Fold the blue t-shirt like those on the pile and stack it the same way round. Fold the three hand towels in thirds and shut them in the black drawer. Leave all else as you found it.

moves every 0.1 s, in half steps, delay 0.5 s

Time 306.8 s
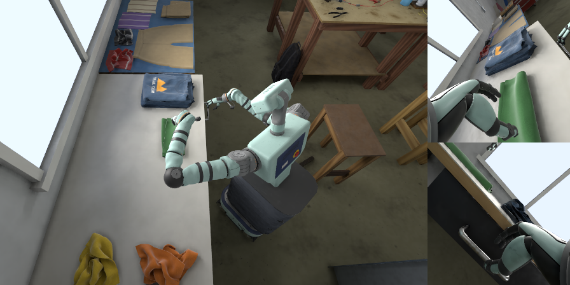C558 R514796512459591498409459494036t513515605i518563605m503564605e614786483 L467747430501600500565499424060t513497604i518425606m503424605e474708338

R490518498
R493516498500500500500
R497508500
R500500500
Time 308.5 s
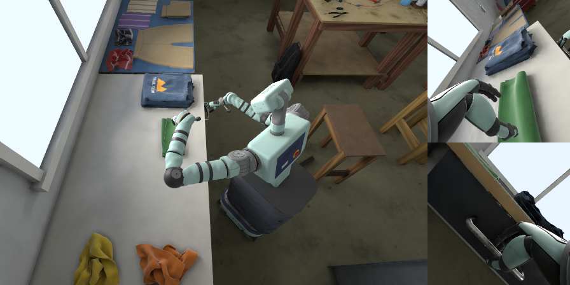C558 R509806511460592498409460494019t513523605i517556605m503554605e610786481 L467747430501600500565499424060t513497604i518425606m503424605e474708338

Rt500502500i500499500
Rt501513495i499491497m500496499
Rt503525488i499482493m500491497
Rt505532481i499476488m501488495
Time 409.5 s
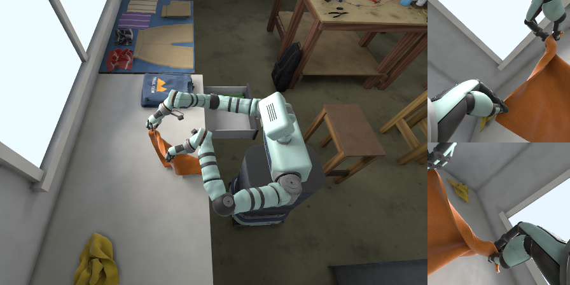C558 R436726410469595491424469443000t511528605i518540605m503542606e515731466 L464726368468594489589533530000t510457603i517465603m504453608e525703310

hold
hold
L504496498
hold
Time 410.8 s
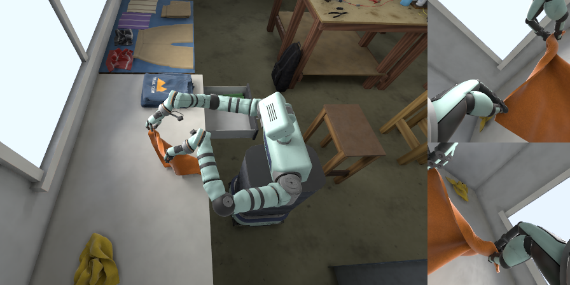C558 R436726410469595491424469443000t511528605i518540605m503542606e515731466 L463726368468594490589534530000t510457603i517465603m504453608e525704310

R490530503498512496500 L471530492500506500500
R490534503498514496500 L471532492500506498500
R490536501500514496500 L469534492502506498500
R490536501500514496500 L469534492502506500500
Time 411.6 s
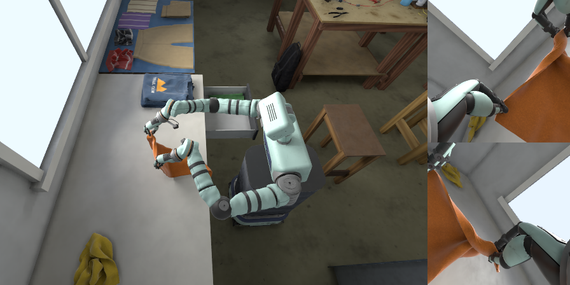C558 R431741411474596495413474458000t511528605i518540605m503542606e515736464 L449740365470595493592531522000t510457603i517465602m504453608e524714310

R490538499498516496500 L468540496500506498500
R490536499498516496500 L470540496500506498500
R490536499498514496500 L472538496502506500500
R492536499498514496500 L474538496502506500500
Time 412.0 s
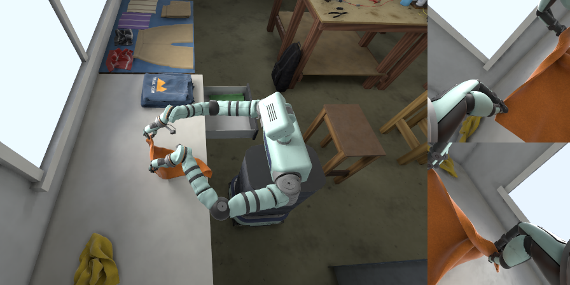C558 R428750412477597497408477468000t511528605i518540605m503542606e515739462 L442749364470595495594530517000t510457603i517465602m504453608e523719310

R494536500498514496500 L478536496500506500500
R496536500498514496500 L482534497500506500500
R500536498498510496500 L486530499500506500500
R502534498500506496500 L490526499
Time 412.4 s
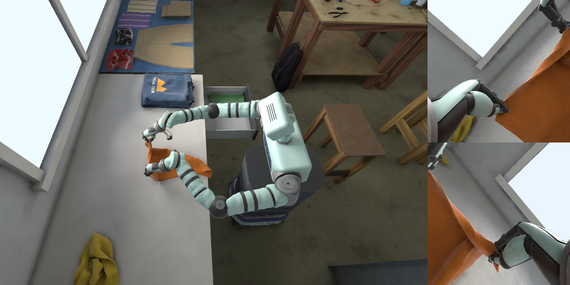C558 R425759412480598498404480480000t511529605i518540605m503542606e515741458 L435759363472596496595529513000t510457603i517465602m504453608e523724313

R504532500500504496500 L492522497
R504528502500502496500 L496520500
R504516500 L500510500502500500500
hold
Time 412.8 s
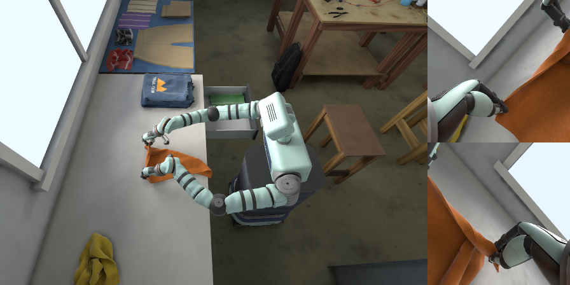C558 R423768412483599498402483490000t511529605i518540605m503542606e515743454 L429767362472596498596528509000t510457603i517465602m504453608e522729317

L504496500500500500500
hold
hold
hold
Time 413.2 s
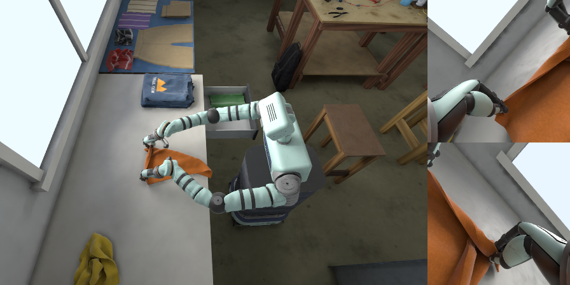C558 R423776412486599499401486492000t511529605i518540605m503542606e516745452 L427773362472596498596528508000t510457603i517465602m504453608e522732320

Rt506534483i497481489m501489493
Rt504517493i499497497m500502497
Rt502495499i500516501m500514500
Rt502486500i500520501m499517500
Rt502483500i500521499m500517499
Rt501488500i500512499m500510499
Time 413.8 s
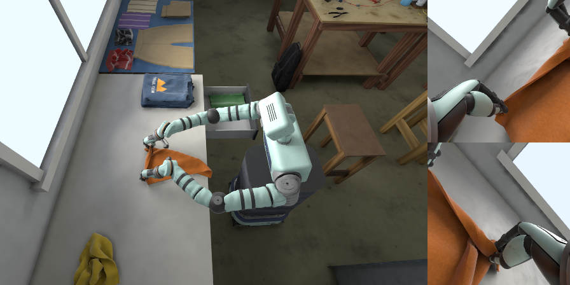C558 R423776412486599499401486492000t511529605i518540605m503542606e516745452 L427773362472596498596528508000t510457603i517465602m504453608e522732320

Rt500496500i500504500m500504500
hold
hold
hold
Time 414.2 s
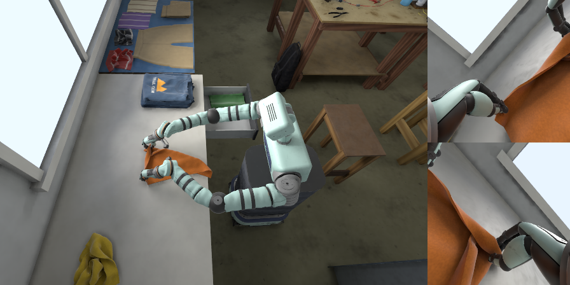C558 R423776412486599499401486492023t513522604i518557606m503557606e516745452 L427773362472596498596528508000t510457603i517465602m504453608e522732320

hold
hold
hold
hold
R504484500
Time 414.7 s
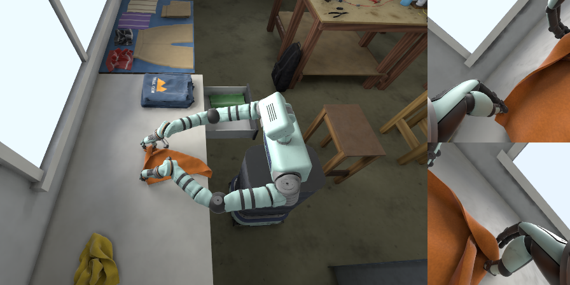C558 R423776412486599499401486492037t513515604i518564606m503564605e516745452 L427773362472596498596528508000t510457603i517465602m504453608e522732320

R506470502
R508464503
R510464505500498500500
R512464507500490502500
R513464511500480504500
R515466517500476506500
R516470521498476506500
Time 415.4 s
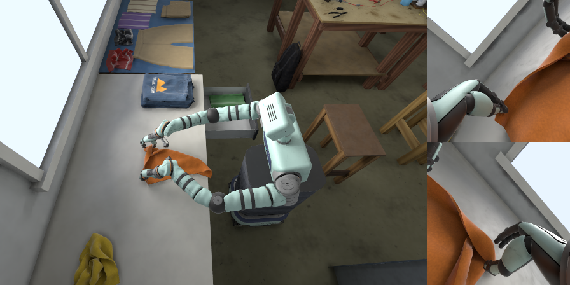C558 R424772412486599499401486492037t513515604i518564606m503564605e516745452 L427773362472596498596528508000t510457603i517466602m504453608e522732320

R518474523498476506500
R516478521500480504500
R511486513500490502500
L502496498
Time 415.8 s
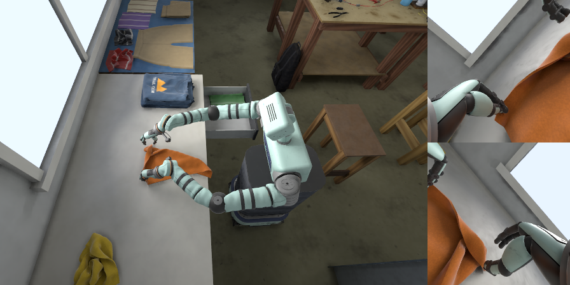C558 R425765414484599497403484482037t513515604i518564606m503564605e516744456 L427773362472596498596528508000t510457603i517466602m504453608e522732320

hold
L504496498
hold
Rt500498500i500502500m500502500
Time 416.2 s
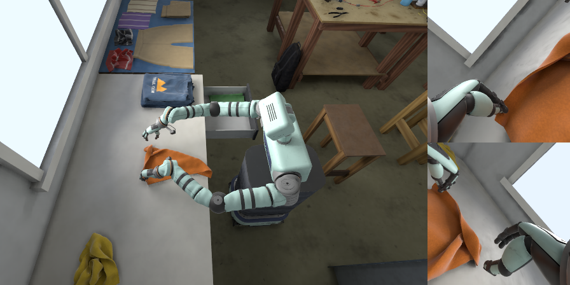C558 R428760419481598494408480467037t513515604i518564606m503564605e518745466 L427773362472596498596528508000t510457603i517466602m504453608e522732320

R500500498500508498500
R498506496500516496500
R496508496500520494500
R496508496500522494500
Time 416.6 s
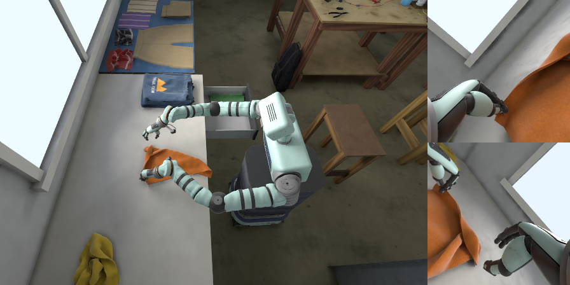C558 R428760419481598493408480467037t513515604i518564606m503564605e518745466 L427773362472596498596528508000t510457603i517466602m504453608e522732320

R496510496500524494500
R496514496502526494500
R496516496502526494500
R496516496500526494500
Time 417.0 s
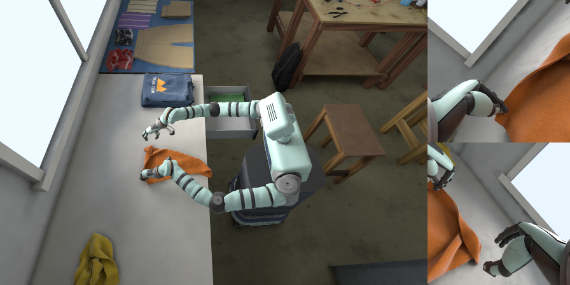C558 R428762418483598495405482474040t513513604i518565606m503566605e517745464 L427773362472596498596528508000t510457603i517466602m504453608e522732320

R496518494500528494500
R498518494502528494500
R498520496502524494500
R498522496500522496500
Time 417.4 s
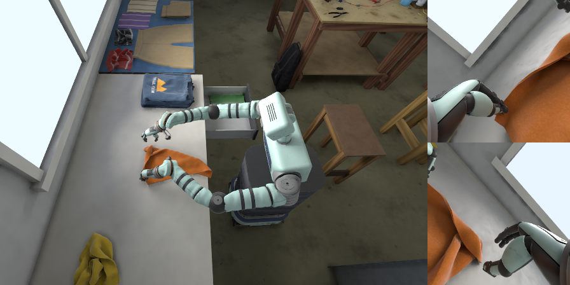C558 R426766417488599498401488495040t513513604i518566606m503566605e516744457 L427773362472596498596528508000t510457603i517466602m504453608e522732320

R500522496498518496500
R502520498500514498500
R502518498500508500500
R504516498
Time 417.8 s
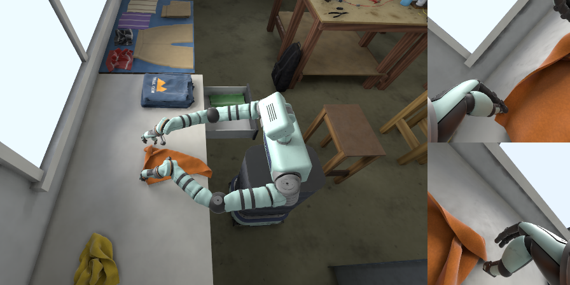C558 R425771416493600501401493515040t513513604i518566606m503566605e515742449 L427773362472596498596528508000t510457603i517466602m504453608e522732320

R504508500500500500500
hold
R506498500
R506498500
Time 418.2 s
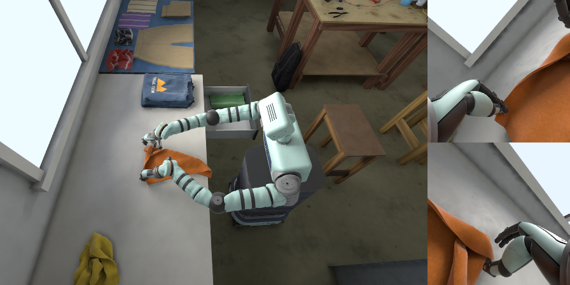C558 R424776416495600501403495525040t513513604i518566606m503566605e515741445 L427773362472596498596528508000t510457603i517466602m504453608e522732320

hold
hold
hold
hold
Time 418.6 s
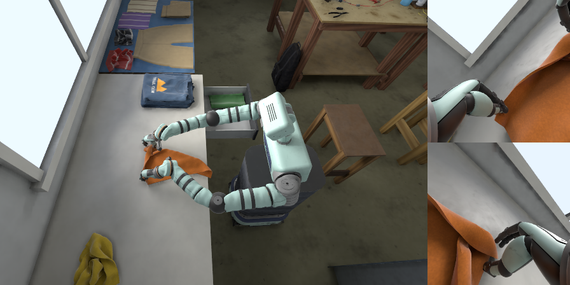C558 R424778415495600501403495526040t513513604i518566606m503566605e515742444 L427773362472596498596528508000t510457603i517466602m504453608e522732320

Rt499500501
R506498500
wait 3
R506490502500490500500
R504484504500480500500t499499499
R504484502500474500500
R504488502500472500500t500500499
R504494502500470500500e499492516
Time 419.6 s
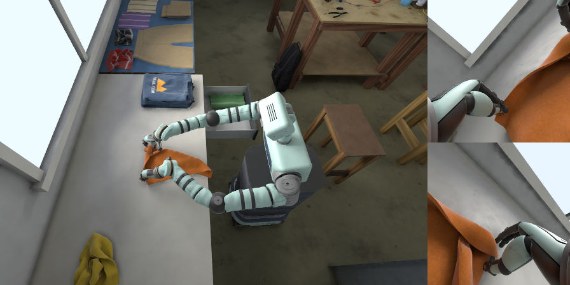C558 R424778415495600501403495526039t513514605i518566606m503566605e515742444 L427773362472596498596528508000t510457603i517466602m504453608e522732320

R504496500500470500500
R504496500498470498500
R502498502498472498500
R502502500500482500500
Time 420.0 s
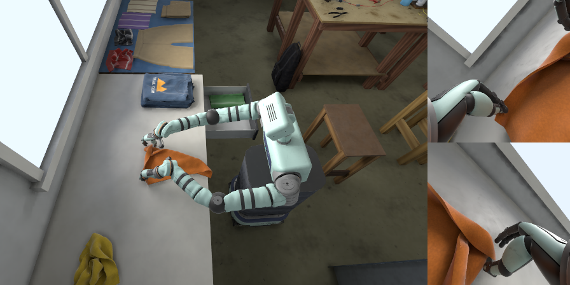C558 R424776416496600501400496508040t512513604i518566606m503566605e515742448 L427773362472596498596528508000t510457603i517466602m504453608e522732320

R504508500500492500500
R506506500
hold
R504496500500500500500
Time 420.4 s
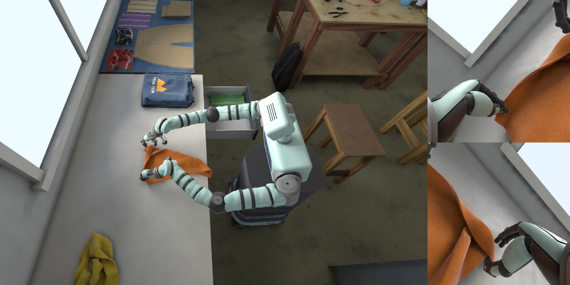C558 R424776416497600500401497488040t512513604i518566606m503566605e515742451 L427773362472596498596528508000t510457603i517466602m504453608e522732320

hold
hold
hold
R506498500
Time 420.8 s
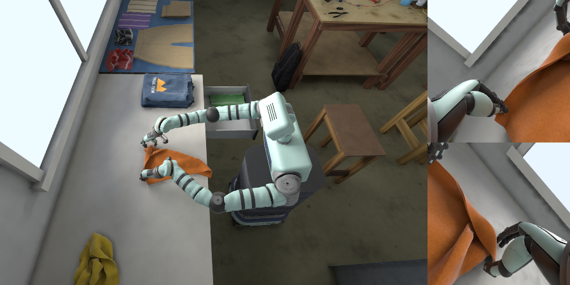C558 R424778416497600499402497482040t512513604i518566606m503566605e515742452 L427773362472596498596528508000t510457603i517466602m504453608e522732320

R506500500
R504502500
R504502500
R504502500
R504502500
hold
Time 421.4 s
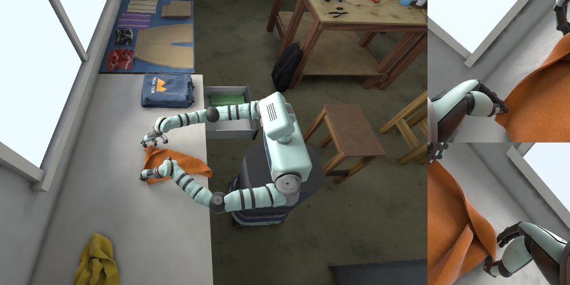C558 R424778416497600499402497482040t512513604i518566606m503566605e515742452 L427773362472596498596528508000t510457603i517466602m504453608e522732320

R506502500
hold
hold
Rt501503501i500497500m500497500
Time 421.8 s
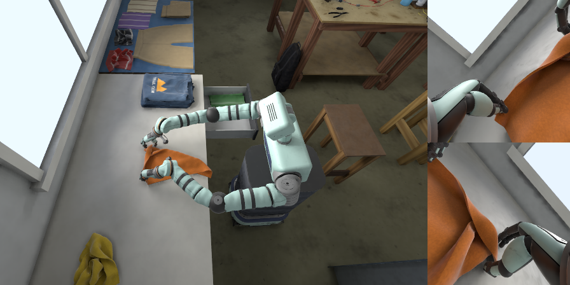C558 R423779416497600499402497482040t512513604i518565605m503566605e515742451 L427773362472596498596528508000t510457603i517466602m504453608e522732320

Rt501505501i500495500m500495500
Ri500495500m500495500
Rt500505500i500495500m500495500
Rt500506500i500495500m500495500
Ri500495500m500495500
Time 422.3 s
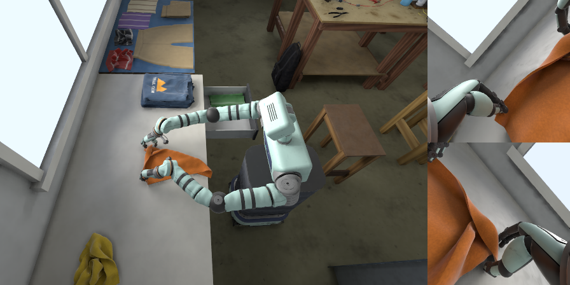C558 R424779416496600499402496482040t512513604i518565605m503566605e515743451 L427773362472596498596528508000t510457603i517466602m504453608e522732320

Rt500505500i500494500m500495500
Rt500505500i500494500m500495500
R504502502t500506500i500494500m500494500
Rt500506500i500493500m500494500
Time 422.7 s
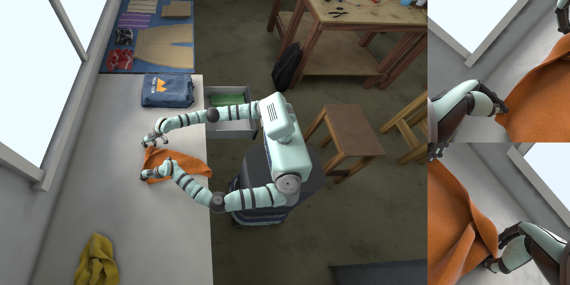C558 R424779416496600499402496482029t513519605i518562605m503560605e515743451 L427773362472596498596528508000t510457603i517466602m504453608e522732320

Rt500506500i500493500m500494500
R506502500t500506499i500493499m500494499
Rt500506499i500492499m500494499
R506500502t500506499i500493499m500494499
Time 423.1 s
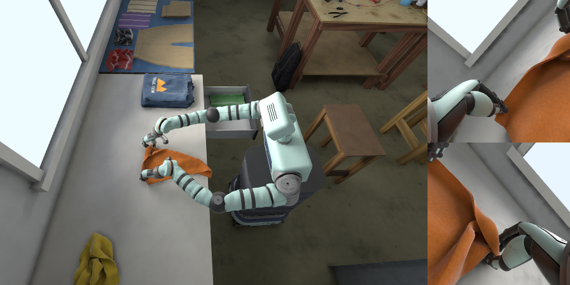C558 R424779416496600499402496482019t513524605i518558606m503554606e515743451 L427773362472596498596528508000t510457603i517466602m504453608e522732320

R506500502t500502500i500499500m500494500
Rt500503499i500498499m500497499
Rt501518494i499489496m501493496
Rt503530486i499481492m501489493
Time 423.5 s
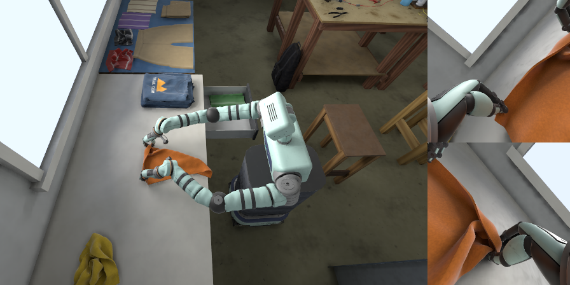C558 R423779416496600499402496482007t513530605i518552606m503547606e515742451 L427773362472596498596528508000t510457603i517466602m504453608e522732320

Rt505538478i498476488m501486492
Rt505536479
R506492500 L504492500
R506478500 L504486500
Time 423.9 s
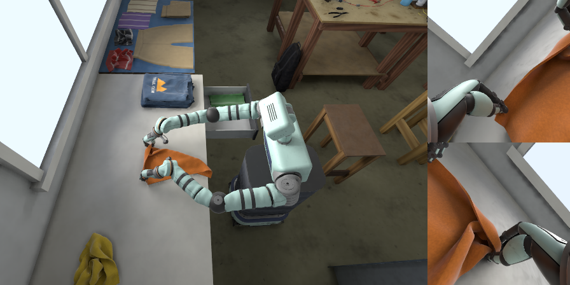C558 R424779416497600499402496482005t513529606i518549606m503545607e515742451 L427773362472596498596528508000t510457603i517466602m504453608e522732320

R508464501 L504478500
R510456499 L506470498e498482502
R510452499500500502500m499486492 L510466499
R510448499500502504500 L510464499
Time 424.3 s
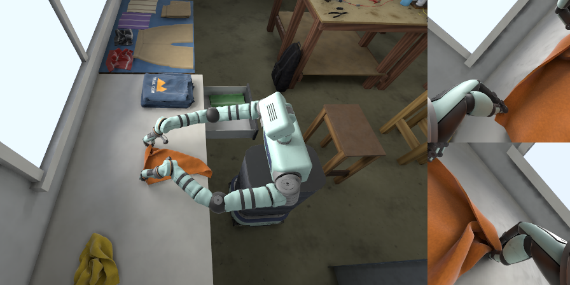C558 R424779416497600499402497482000t514533605i518545605m505545606e515742452 L427773362472596498596528508000t510457603i517466602m504453608e522732320

R512448501500502506500 L512462499500500502500
R514450503499504510500 L516458497
R516452503497504510500 L518456497500502502500
R518454503497504510500 L518456495500502502500
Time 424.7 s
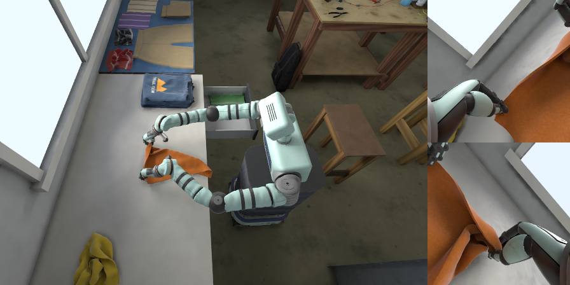C558 R424773416497600499402497482000t515533605i518545605m505545606e515741453 L427769362472596498596528508000t510457603i517466602m504453608e522729319

R518458503499504510500 L519456493500500502500
R518462503499502508500 L521458493
R514470501500502506500 L516468495
R508484501 L508482497
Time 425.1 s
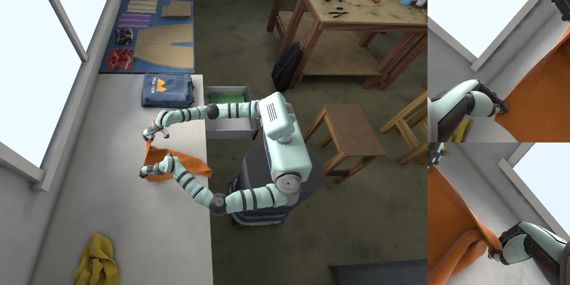C558 R426762416492600499402492484000t514533605i518545605m504545606e515740456 L429761362471596498595529508000t510457603i517466602m504453608e522725316

L504494498
hold
L504498500500500502500
hold
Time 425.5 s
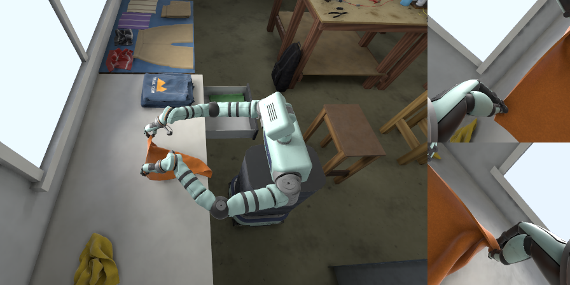C558 R429753417484599498402484486000t514533605i518545605m504545606e516740461 L434751361470595498595530508000t510457603i517466602m504453608e523721311

hold
hold
hold
R502496500
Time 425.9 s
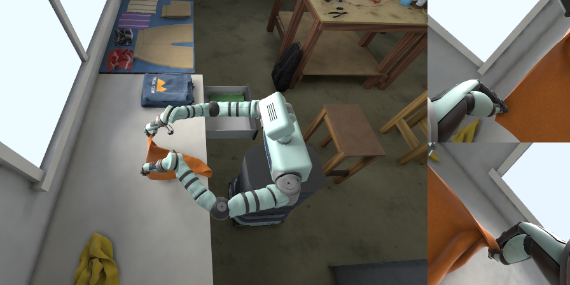C558 R429752417483599498402483487000t515533605i518545605m504545606e516740461 L434750360470595498595530508000t510457603i517466602m504453608e523721310

hold
R502496498
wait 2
R512482499 L512480497
R522464500500500502500 L520464495e503480490
R528456500500502504500 L526456496500500502500
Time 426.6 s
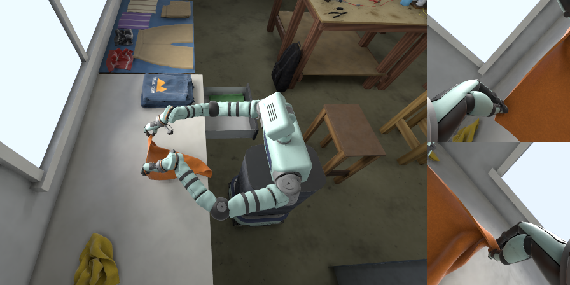C558 R429752417483599498402483487000t515533605i518545605m504545606e516740461 L434750361469595498595531508000t510457603i517466602m504453608e523721310

R528456498 L526456498
R528452496500502502500 L526454496500500502500
R529450494498502504500 L528450496
R530448496 L530446496500500502500
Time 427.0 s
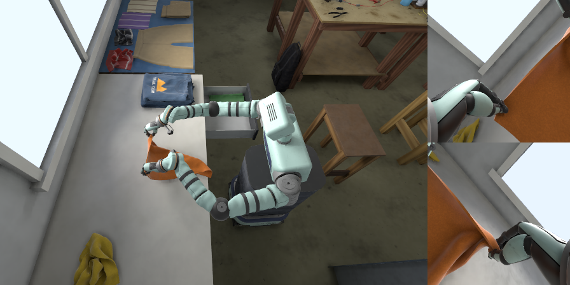C558 R430751417483599498402483487000t515533605i518545605m504545606e516740461 L435749360469595498595531508000t510457603i517466602m504453608e523721310

R532444496500502502500 L530446496
R532442496500502504500e494474502 L533448494
R532442496 L533446494500500502500
R534442497500502502500 L534444495
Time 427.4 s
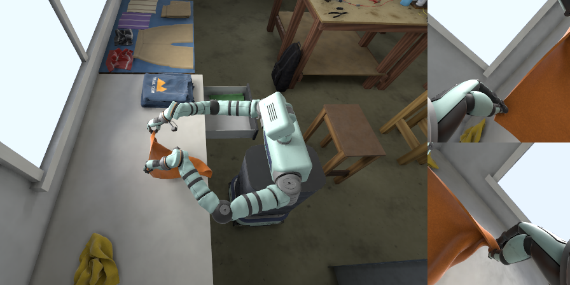C558 R435741417481598498403481488000t515533605i518545605m504544606e515738463 L440740360468595498594533507000t510457603i517466602m504453608e525716306

R534442495500502504500 L536440495500500502500e513466487
R534440497500502504500 L534440495500500502500
R534438497500502504500 L533440494498500502500
R536438495 L534440495
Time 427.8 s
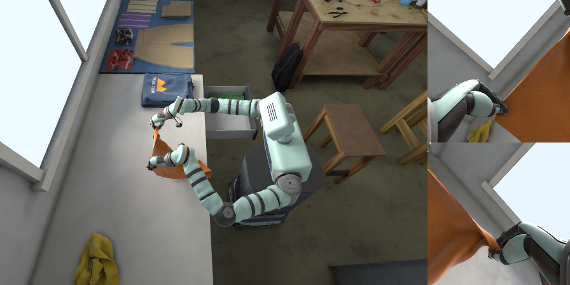C558 R441730416478597498403478490000t515533605i518545605m504544606e515735464 L446729359466594498594534507000t510457603i517466602m504453608e527710302

R536440495500502502500 L534440495500500502500
R536440495500502504500 L535440493
R536440495 L537438493
R536438497500500502500 L536438497500500502500
